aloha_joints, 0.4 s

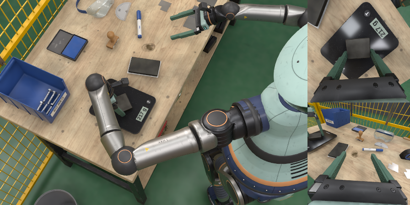R joints 80 7 -85 72 -87 25 -16, 543 203 110, 29 87 -41, 95 -31 0, 80. L joints 71 96 -73 95 -77 87 -84, 332 502 34, 2 -20 -98, -99 -12 0, 70. Torso joints 328. Camera -310 489 1391, 41 -8 -91, -31 -95 -6
[1.247, 1.674, -1.273, 1.665, -1.336, 1.520, -1.460, 0.87, 1.393, 0.115, -1.485, 1.262, -1.510, 0.439, -0.277, 1.00, 0.328]

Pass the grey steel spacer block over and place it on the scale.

[1.247, 1.674, -1.270, 1.668, -1.335, 1.522, -1.456, 1.00, 1.392, 0.114, -1.484, 1.259, -1.508, 0.440, -0.280, 1.00, 0.329]
